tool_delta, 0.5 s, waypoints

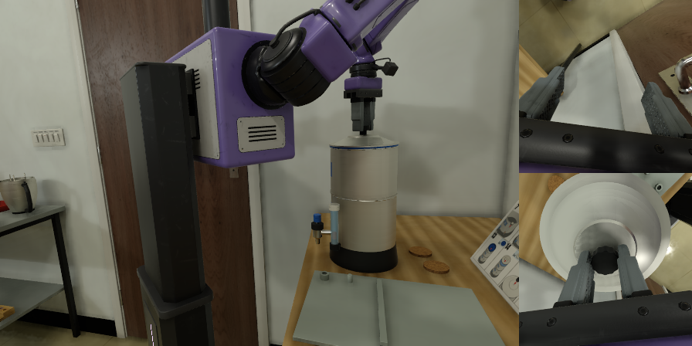R 272 29 793, 0 100 0, -83 0 -55, 31. L -63 86 1186, 0 100 0, -55 0 84, 94. Base. Camera 398, -1 17 98, 100 6 0

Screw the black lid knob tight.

R501500501500500569515 L500500500 B500500500
